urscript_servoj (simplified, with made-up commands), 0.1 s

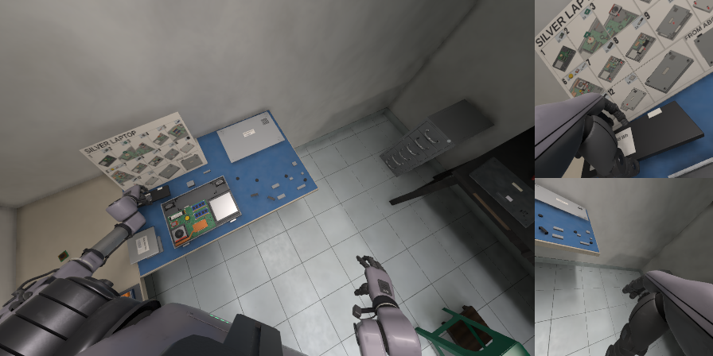R joints -52 27 136 1 -46 27, 230 -331 976, 0 0 -100, 100 0 0, 96, tips 15 -12 123, 26 105 124, 5 106 125, -16 106 122, -40 102 103. L joints -34 45 77 -3 -29 87, 241 655 850, 1 1 -100, -60 -80 -2, 34, tips 13 -11 125, 23 -77 126, 5 -44 63, -12 -42 56, -28 -39 52. Torso joints 622. Base. Head 19 69. Camera 213 18 1709, 34 12 -93, 32 -95 0
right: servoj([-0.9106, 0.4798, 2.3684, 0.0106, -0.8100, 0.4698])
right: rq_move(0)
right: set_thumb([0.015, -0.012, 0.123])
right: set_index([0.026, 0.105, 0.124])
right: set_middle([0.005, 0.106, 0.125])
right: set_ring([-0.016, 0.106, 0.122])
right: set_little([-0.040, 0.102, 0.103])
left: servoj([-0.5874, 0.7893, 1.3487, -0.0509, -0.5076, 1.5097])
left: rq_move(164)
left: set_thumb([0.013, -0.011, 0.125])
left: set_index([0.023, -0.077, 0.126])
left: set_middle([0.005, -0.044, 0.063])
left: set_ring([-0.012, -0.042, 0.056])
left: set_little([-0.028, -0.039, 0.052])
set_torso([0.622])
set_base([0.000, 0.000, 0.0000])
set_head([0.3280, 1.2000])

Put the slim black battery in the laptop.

right: servoj([-0.9078, 0.4705, 2.3684, 0.0128, -0.8123, 0.4597])
left: servoj([-0.6360, 0.8310, 1.3993, -0.0475, -0.5102, 1.5398])
left: rq_move(203)
left: set_thumb([0.018, -0.044, 0.118])
left: set_index([0.020, -0.047, 0.116])
left: set_middle([0.005, -0.045, 0.063])
left: set_little([-0.027, -0.039, 0.052])
set_base([0.000, 0.000, 0.0001])
